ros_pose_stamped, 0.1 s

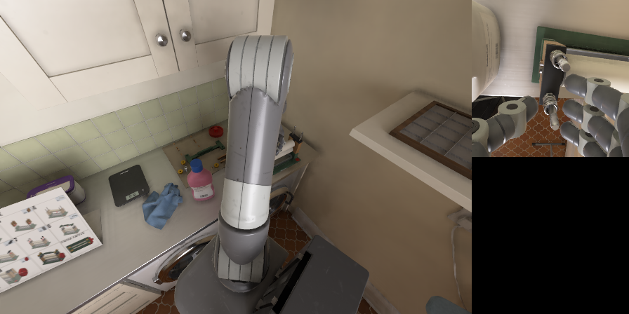R 278 -470 193, -2 -9 -100, -22 -97 9, 27, tips 0 -26 176, 30 24 178, 0 24 178, -30 24 178. Base. Head -49 49. Camera -8 97 861, 43 -49 -76, -75 -66 0
pose: {position: {x: 0.2776, y: -0.4697, z: 0.1932}, orientation: {x: 0.993, y: -0.112, z: -0.003, w: 0.045}}
gripper: {position: 0.0272}
thumb: {thumb_x: 0.0000, thumb_y: -0.0261, thumb_z: 0.1759}
index: {index_x: 0.0303, index_y: 0.0240, index_z: 0.1784}
middle: {middle_x: 0.0000, middle_y: 0.0244, middle_z: 0.1782}
ring: {ring_x: -0.0303, ring_y: 0.0236, ring_z: 0.1776}
base: {forward: 0.0000, left: 0.0000, turn_left: 0.000}
head: {pan: -0.849, tilt: 0.860}

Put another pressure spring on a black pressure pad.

pose: {position: {x: 0.2791, y: -0.4685, z: 0.2280}, orientation: {x: 0.993, y: -0.112, z: -0.003, w: 0.045}}
gripper: {position: 0.0275}
thumb: {thumb_x: 0.0000, thumb_y: -0.0261, thumb_z: 0.1752}
index: {index_x: 0.0303, index_y: 0.0239, index_z: 0.1785}
middle: {middle_x: 0.0000, middle_y: 0.0253, middle_z: 0.1780}
ring: {ring_x: -0.0303, ring_y: 0.0238, ring_z: 0.1776}
head: {pan: -0.847, tilt: 0.861}
